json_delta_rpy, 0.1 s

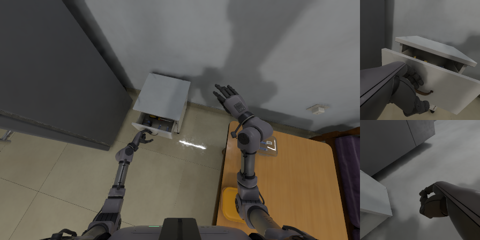R 526 -212 388, 67 15 -73, 56 54 63, 25, tips 28 82 92, 26 108 124, 5 135 117, -16 106 122, -40 102 103. L 419 213 72, 21 -74 -64, -96 -27 0, 38, tips 15 -20 125, 23 -73 125, 5 -73 125, -11 -40 66, -27 -38 60. Base. Head 0 69. Camera 215 0 926, 36 0 -93, 0 -100 0

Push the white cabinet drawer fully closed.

{"right": {"grip": 0.23}, "left": {"position": {"x": 13.9, "y": -2.8, "z": 0.1}, "grip": 0.42}}
